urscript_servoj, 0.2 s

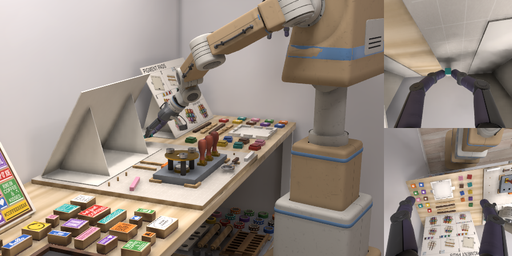R joints 132 30 -93 124 -84 40 96, 287 -196 401, 0 0 -100, 0 100 0, 126, tips 0 -74 146, 0 74 147. L joints 63 8 -99 50 -25 -40 29, 606 162 52, 68 6 -73, -9 100 0, 9, tips 0 14 146, 0 -12 147. Torso joints 599. Base. Camera -599 1701 540, 54 -81 -23, -83 -56 1
servoj([2.3082, 0.5182, -1.6229, 2.1649, -1.4613, 0.6989, 1.6715]) # right
rq_move(0) # right
set_thumb([0.000, -0.074, 0.146]) # right
set_index([0.000, 0.074, 0.147]) # right
servoj([1.1052, 0.1472, -1.7335, 0.8789, -0.4325, -0.6908, 0.5010]) # left
rq_move(236) # left
set_thumb([0.000, 0.014, 0.146]) # left
set_index([0.000, -0.012, 0.147]) # left
set_torso([0.599])
set_base([0.000, 0.000, 0.0000])

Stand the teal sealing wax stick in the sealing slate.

servoj([2.3083, 0.5187, -1.6226, 2.1662, -1.4610, 0.6988, 1.6722]) # right
servoj([1.1667, 0.1399, -1.6713, 0.8456, -0.5152, -0.6592, 0.4832]) # left
rq_move(243) # left
set_thumb([0.000, 0.012, 0.146]) # left
set_index([0.000, -0.010, 0.146]) # left
set_base([0.000, 0.000, 0.0002])
